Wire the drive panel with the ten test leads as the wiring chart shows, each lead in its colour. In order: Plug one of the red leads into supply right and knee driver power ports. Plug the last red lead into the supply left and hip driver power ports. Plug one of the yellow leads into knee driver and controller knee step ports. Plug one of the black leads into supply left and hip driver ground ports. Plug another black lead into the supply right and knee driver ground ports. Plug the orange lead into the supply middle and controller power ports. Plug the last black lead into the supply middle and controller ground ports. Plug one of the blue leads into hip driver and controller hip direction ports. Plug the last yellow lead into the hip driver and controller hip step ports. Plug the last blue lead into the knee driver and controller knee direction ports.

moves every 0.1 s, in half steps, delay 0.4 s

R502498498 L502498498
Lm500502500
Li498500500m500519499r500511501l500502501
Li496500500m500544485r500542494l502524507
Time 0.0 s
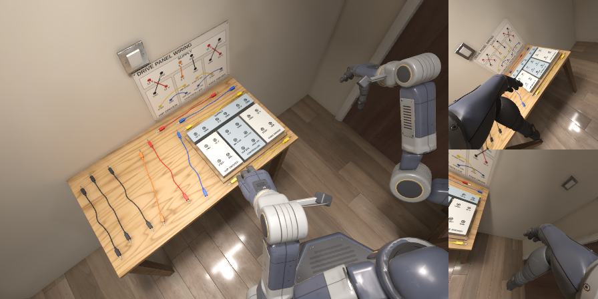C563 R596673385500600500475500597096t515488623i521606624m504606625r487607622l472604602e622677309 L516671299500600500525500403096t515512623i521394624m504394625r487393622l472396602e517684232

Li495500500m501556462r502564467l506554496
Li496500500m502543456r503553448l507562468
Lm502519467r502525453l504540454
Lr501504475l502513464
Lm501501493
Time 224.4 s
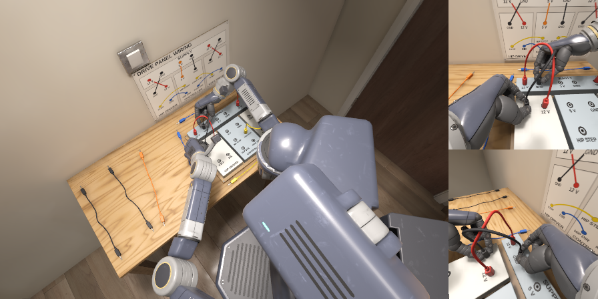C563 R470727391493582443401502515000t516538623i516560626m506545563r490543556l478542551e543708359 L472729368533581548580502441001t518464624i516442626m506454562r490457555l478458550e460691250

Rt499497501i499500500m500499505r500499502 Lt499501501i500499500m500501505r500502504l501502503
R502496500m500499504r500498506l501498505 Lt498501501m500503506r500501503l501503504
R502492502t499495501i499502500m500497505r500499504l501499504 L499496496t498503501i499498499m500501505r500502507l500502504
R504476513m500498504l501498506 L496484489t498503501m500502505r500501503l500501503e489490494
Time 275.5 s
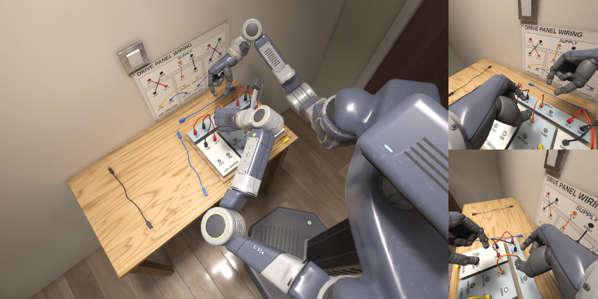C563 R488691402500584446400502503011t515529624i515565625m506544574r490540565l479539559e564696396 L494691378500582557600502497011t515471624i515435625m507457574r490460566l479461559e492673278

L491500494500500500500 B538522500
R502498498 B529517499
B514509499
hold
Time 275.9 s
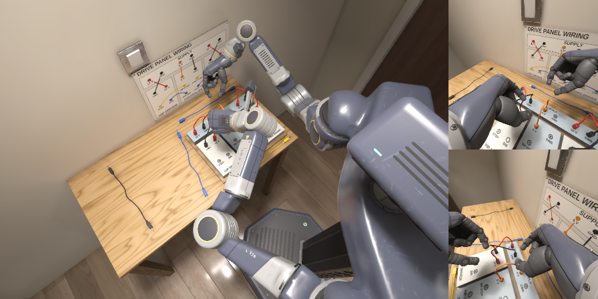C563 R481691399500584446400501503011t515529624i515565625m506544574r490540565l479539559e555696393 L487691375500582557600503497011t515471624i515435625m507457574r490460566l479461559e483673275

hold
hold
hold
hold
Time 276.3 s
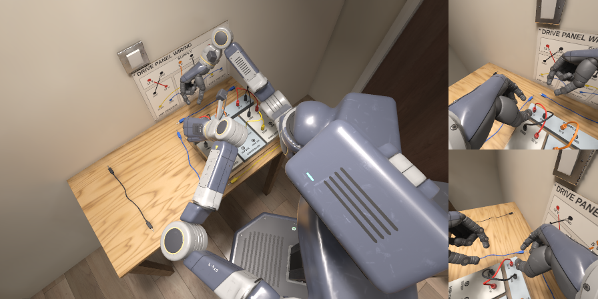C563 R464692394501584446400503503011t515529624i515565625m506544574r490540565l479539559e541696388 L470692370501582557600502496011t515471624i515435625m507457574r490460566l479461559e470673271

hold
hold
hold
hold
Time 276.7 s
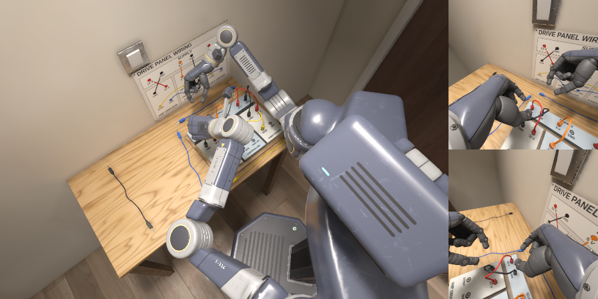C563 R467691394500584446400502503011t515529624i515565625m506544574r490540565l479539559e542696388 L473691371500582557600503496011t515471624i515435625m507457574r490460566l479461559e470673271

R491502492504498501500 L492500486498500500500
R480506484509496504500 L481504472494500501500
R468514476517494507500 L466508453487502502500
R455518468523492508500 L454510437483504503500
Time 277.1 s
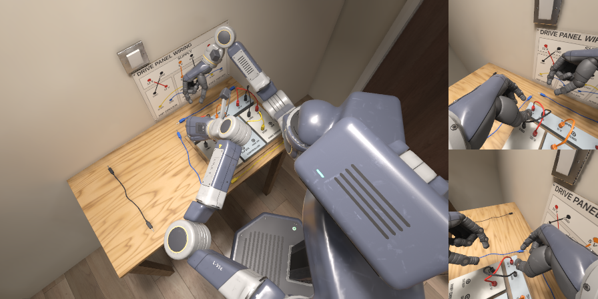C563 R466691394500584446400502503011t515529624i515565625m506544574r490540565l479539559e542696388 L472691370500582557600503496011t515471624i515435625m507457574r490460566l479461559e470673271

R444522462529488509500 L447510423479502502500e467498447
R438526459530486512500 L441514418477502502500e465494443
R438528459530488512500 L439514418477504502500e470496442
R438528459532488512500 L442514416475504504500e474498441
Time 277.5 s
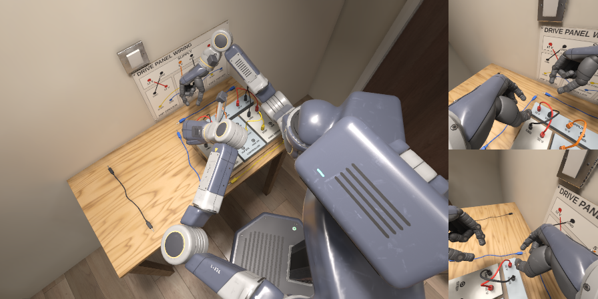C563 R463692393500587450400500501011t515529624i515565625m506544574r490540565l479539559e540697387 L469692366500584554600503496011t515471624i515435625m507457574r490460566l479461559e467674267

R438528459532488514500 L442514416475502504500e478498441
R439530457530488513500 L439514418477502504500e480496442
R439530457530488512500 L439514418477504502500e482494440
R438528459532486512500 L440514416475504502500e486494441
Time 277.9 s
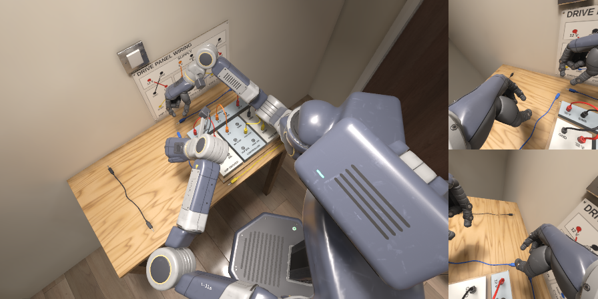C563 R450699385497595470401494491011t515529624i515565625m506544574r490540565l479539559e535699385 L457695349499592540600504493011t515471624i515435625m507457574r490460566l479461559e460674254

R438528459532486514500 L440514416477502504500e490494443
R438530459532488514500 L441516418477502504500e491492446
R438532459530488512500 L444514425477502502500e495494450
R438532459530488512500 L449512432481502503500e496490455
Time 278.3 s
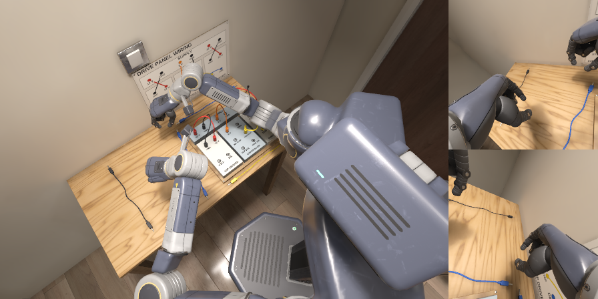C563 R434706376489599495403488478011t515529624i515565625m506544574r490540565l479539559e529700382 L441699329498598521599505490011t515471624i515435625m507457574r490460566l479461559e456673240

R438530459532488514500 L464510449485502503500e498492467
R438532459532488514500 L479506468489502502500
R440532461532488512500 L491500484
R440532461530486512500
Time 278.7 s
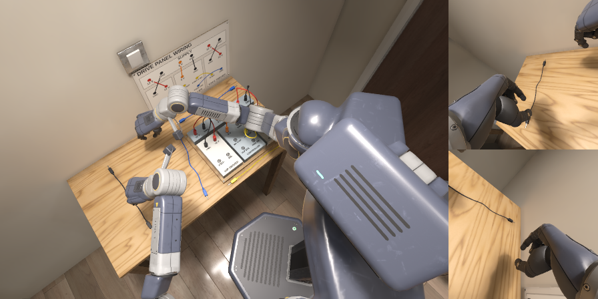C563 R420713368480596517407487465011t515529624i515565625m506544574r490540565l479539559e522701378 L428703310496600504599505487011t515471624i515435625m507457574r490460566l479461559e454672228

R440532461530486513500 L502498498
R440532461532488514500
R438534462532488512500
R438534462530488512500
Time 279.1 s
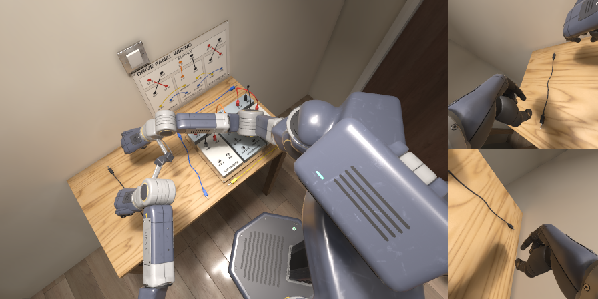C563 R405720360469588537412489453011t515529624i515565625m506544574r490540565l479539559e515700374 L422705302495600496599505485011t515471624i515435625m507457574r490460566l479461559e454670223

R445530466528488511500
R452526471525490510500
R465520480519492509500
R480512488511496506500
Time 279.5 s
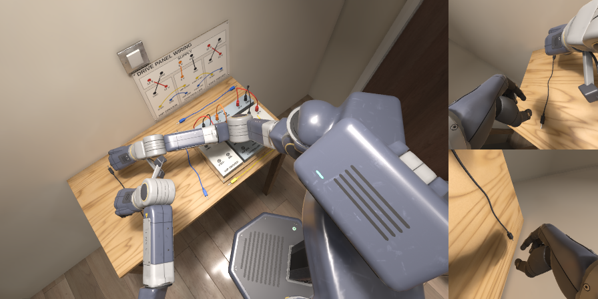C563 R391727352457573553419494442011t515529624i515565625m506544574r490540565l479539559e506699368 L422705302494600496599505485011t515471624i515435625m507457574r490460566l479461559e454670223

R491504496
hold
hold
hold
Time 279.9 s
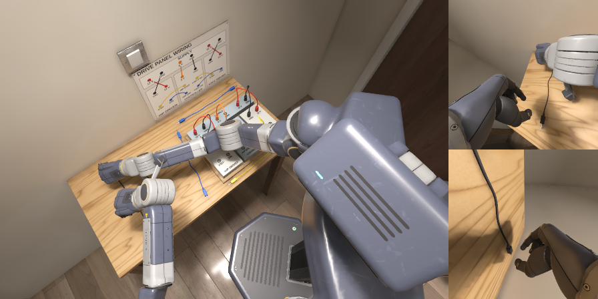C563 R379733346448559561424500435011t515529624i515565625m506544574r490540565l479539559e498697360 L422705302494600496599505485011t515471624i515435625m507457574r490460566l479461559e454670223

hold
hold
R504498501 L504500501
L504500503
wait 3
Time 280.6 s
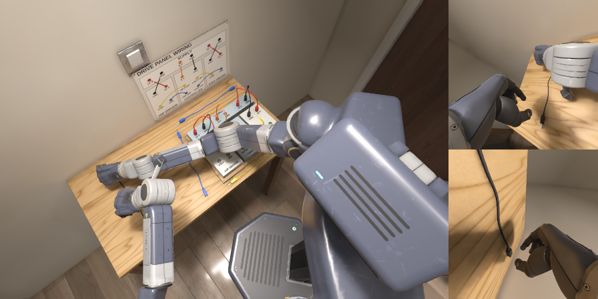C563 R378734346447558562424500435011t515529624i515565625m506544574r490540565l479539559e497697359 L422705302494600496599505485011t515471624i515435625m507457574r490460566l479461559e454670223

R500506500
R500514500502500500500
R500522498
R500528498t500503500i500496500
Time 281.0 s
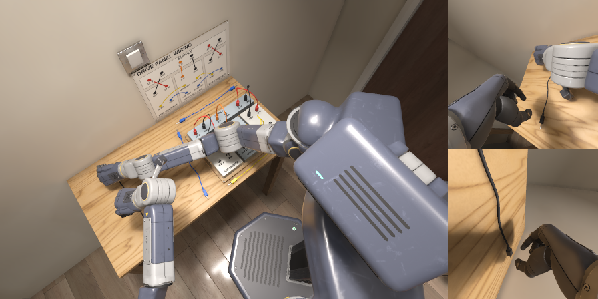C563 R378734346447558562424500435011t515529624i515565625m506544574r490540565l479539559e497697359 L422705303494600496599505485011t515471624i515435625m507457574r490460566l479461559e454670223

R502524498t500504500
R502516500i500495500
R502508500t500503500i500495500
Rt500503500i500495500
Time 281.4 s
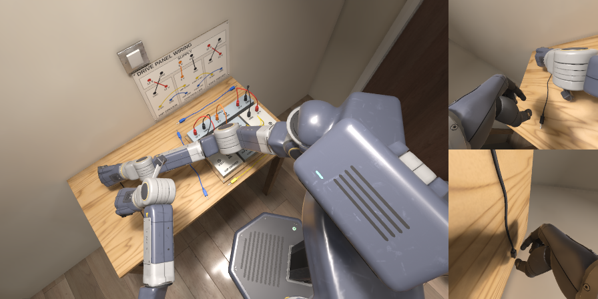C563 R378738346447557562424500435011t515529624i515565625m506544574r490540565l479539559e497698357 L422705303494600496599505485011t515471624i515435625m507457574r490460566l479461559e454670223

R502502500500502500500i501495500
Rt500503501i501493500
Rt500501500i501493499
R504502503t500505498i501493497r500501500
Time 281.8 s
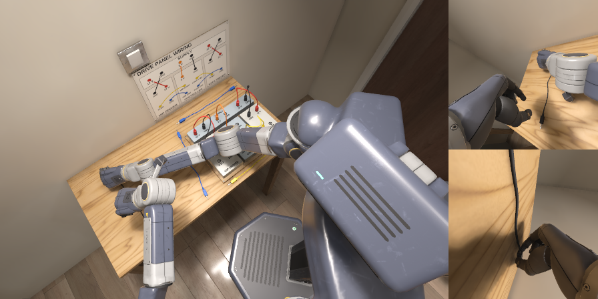C563 R378740346446557562424500435004t515533624i515561626m506544574r490540565l479539559e497699356 L422705303494600496599505485011t515471624i515435625m507457574r490460566l479461559e454670223

R504496503t501512496i502487495m500500497r500501498l501501498
R506488503498502498500t502517494i503483493r500500497
R511476508493506495500t502514496i503486495m500500497r500500497l501501497e497488518 L502498498
R518470511487510492500t501508497i501492497m500500497r500500497e498484524 L502498498
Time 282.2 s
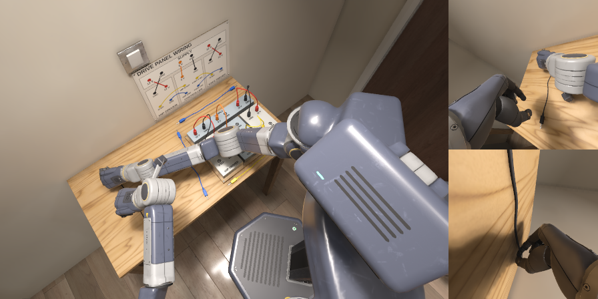C563 R377740345447557563424500435002t515534625i516558627m506544574r490540565l479539559e497699355 L422705303494600496599505485011t515471624i515435625m507457574r490460566l479461559e454670223

R527472517482512487500t501506498i501494498m500500497r500500497l500500498e502488523
R533476520477516484500m500500497r500500497l500500498e505490519 L502502500496500501500
R535478522475518483500t501508498i501492497m500500497r500500497l500500498 L502514500489500502500
R535480520473520483500t501510497i501490496m500500497l500501498 L502526502481502503500
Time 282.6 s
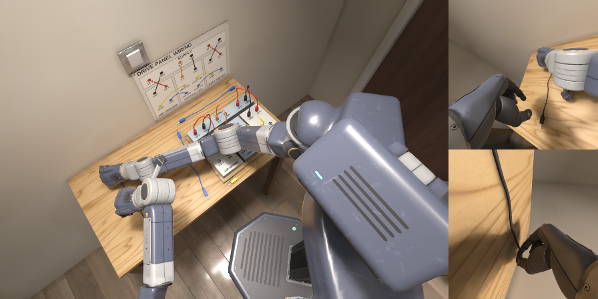C563 R379737347450561562422500438000t515535624i517557626m506544571r490540563l479540557e497698357 L422705303495600496599505485011t515471624i515435625m507457574r490460566l479461559e454671223

R537482521472520485500t501507498i501493498m500500497r500501498l500501498 L503536505473504503500
R537482521472520485500t501509497i501492497m500500497r500501498l500501498 L503542505467504504500
R539482519470520485500t501508498i501493498l500501498 L503546505465504504500
R540482517470518487500t502509497i502490497m500501498r499501499 L504546503467504504500e505496552
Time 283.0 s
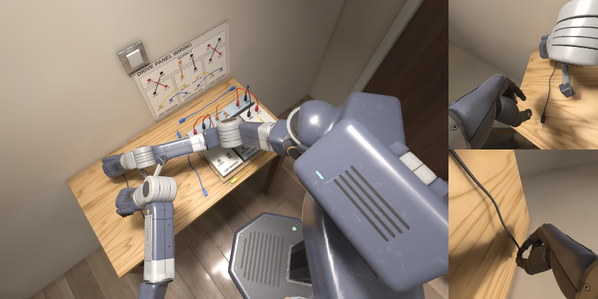C563 R386733351466576555415499448001t515534624i516557625m506544567r490540559l479540554e499696363 L422707303494599490599505485011t515471624i515435625m507457574r490460566l479461559e454670225

R540488515472518489500t501507498i501493498 L504546503466504506500e509500552
R540490513471520491500t501508498i501491497r499501499 L502546502466504506500e513504555
R540492513469520490500t501507498i501493497r500502499 L504546503467506504500
R542492514469518490500 L504540503471504503500
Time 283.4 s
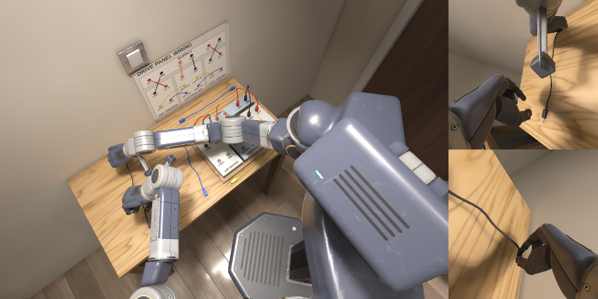C563 R395730355482590540408499461001t515535624i516557626m507544564r490541557l478541552e501696366 L422717303491594466598503481011t515471624i515435625m507457574r490460566l479461559e454670235

R543492512469518492500r500501500 L502528500479502504500
R543494510468520494500i501493498 L502518498487502504500
R543494508468520494500 L502508498494502501500
R544494506468518494500
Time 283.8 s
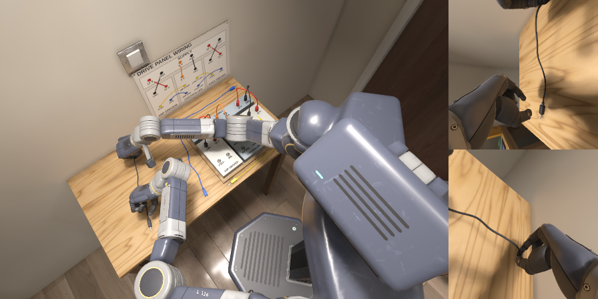C563 R403729357492597523404498474002t515534624i516557626m507545563r490542556l478542551e505699368 L422725303486583446597501477011t515471624i515435625m507457574r490460566l479461559e456670246

R544496504470518497500
R544498502470518499500m500500501
R544500502467520500500
R547504500467520500500e543526487
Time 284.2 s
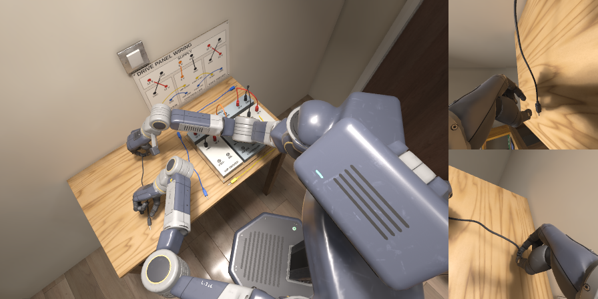C563 R414728359499600497400499490002t515535624i516557626m507545563r490543556l478542551e512703369 L422730303484576437597500476011t515471624i515435625m507457574r490460566l479461559e459672252

R547508498469518501500
R545510496469518503500
R544510494469518503500
R542510493471516503500
